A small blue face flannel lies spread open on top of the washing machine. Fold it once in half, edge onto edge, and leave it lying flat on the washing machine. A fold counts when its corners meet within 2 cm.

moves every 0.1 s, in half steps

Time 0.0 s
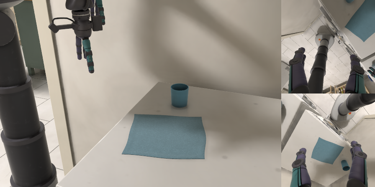C526 R464559414500600500466500594083t500450596i508549597m492549597e460461416 L466547472500600500534500406083t500550596i508451597m492451597e443489520

hold
R510502511500512500500t500504500i500496500m500496500
R524508526500530500500t500507500i500493500m500493500
R534514539500544500500t500510500i500490500m500490500
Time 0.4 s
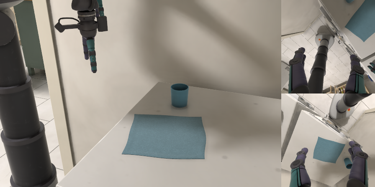C526 R468560418500600500480500598077t500455596i508544597m492544597e461462417 L466547472500600500534500406083t500550596i508451597m492451597e443489520

R539516545500552500500t500511500i500490500m500490500
R543518548500560500500t500509500i500489500m500489500
R544520550500566500500t500507500i500489500m500489500
R544522550500570500500t500505500i500489500m500489500
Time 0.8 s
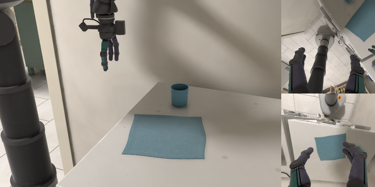C526 R477565429499600500527501596054t500466596i508531597m492531597e465467424 L466547472500600500534500406083t500550596i508451597m492451597e443489520

R544524550500572500500t500505500i500490500m500490500
R540524547499574498500t500506500i500496500m500496500
R539526544501576497500t500507500i500496500m500496500
R534528539502578499500i500499500m500499500
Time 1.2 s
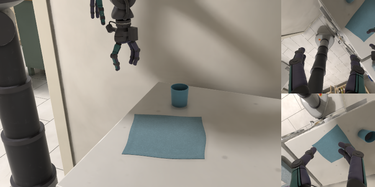C526 R485570438500600500570500572043t500471597i508525597m492525597e468474434 L466547472500600500534500406083t500550596i508451597m492451597e443489520

R532528534500580500500t500508499i500490498m500490498
R527528529500578500500t500500499i500498500m500498500
R521528525500576500500t500502500
R517528521499572498500
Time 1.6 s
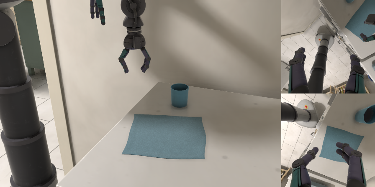C526 R491577445499600500599501514035t500475596i508521597m492521597e469482442 L466547472500600500534500406083t500550596i508451597m492451597e443489520

R514528515499570498500i500502500m500502500
R511526510500566500500t500501500
R508524507500560500500
R504522505500554500500
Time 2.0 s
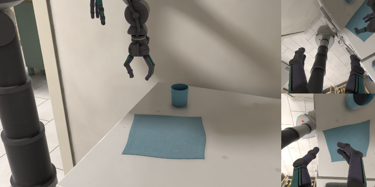C526 R494583447499600500594500466035t500477596i508522597m492522597e469489447 L466547472500600500534500406083t500550596i508451597m492451597e443489520

R502520504502548499500
R501512502499534498500
R499504498
R497500499500502500500
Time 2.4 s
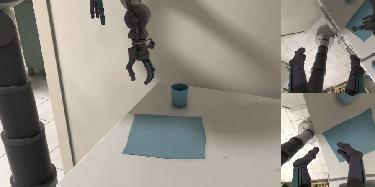C526 R494585448500600500585500448035t500477596i508523597m492523597e469492448 L466547472500600500534500406083t500550596i508451597m492451597e443489520

R498500501
R500500500
R500504500 L498504501
R500516500e499518503 L498516501e500518500
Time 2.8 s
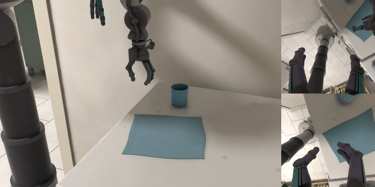C526 R494586448500600500585500448035t500477596i508523597m492523597e469492448 L466548472500600500534500406083t500550596i508451597m492451597e443489520

R500532500e499534503 L500532500e500534500
R500546500e500546500 L500546500e502544499
R500548500e502548499 L499548498e502544499
R500544500e502544499 L499544498e502542499
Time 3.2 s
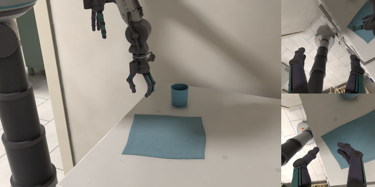C526 R494596448500600500585500448035t500477596i508523597m492523597e470502448 L466558472500600500534500406083t500550596i508451597m492451597e443498520

R500534500e500534500 L500534500e500534500
R500530500e500532500 L500532500e500532500
R497530499e498530501 L500530500e498532501
R497530499e498532501 L498530501e498534501
